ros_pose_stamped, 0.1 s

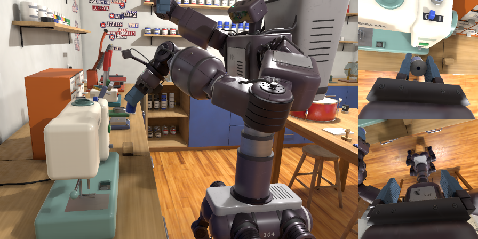R 459 -23 564, 0 0 -100, 0 -100 0, 94. L 584 264 272, 66 -5 -75, -7 -100 0, 31. Camera 594 1146 445, -17 -95 -26, -98 17 3
right_pose: {position: {x: 0.4588, y: -0.0234, z: 0.5637}, orientation: {x: -1.000, y: 0.000, z: 0.000, w: 0.000}}
right_gripper: {position: 0.0940}
left_pose: {position: {x: 0.5845, y: 0.2641, z: 0.2719}, orientation: {x: 0.936, y: -0.033, z: 0.351, w: 0.015}}
left_gripper: {position: 0.0313}

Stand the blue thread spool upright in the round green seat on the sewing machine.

right_pose: {position: {x: 0.4587, y: -0.0235, z: 0.5638}, orientation: {x: -1.000, y: 0.000, z: 0.000, w: 0.000}}
left_pose: {position: {x: 0.6070, y: 0.2962, z: 0.3066}, orientation: {x: 0.930, y: -0.032, z: 0.367, w: 0.017}}
left_gripper: {position: 0.0226}
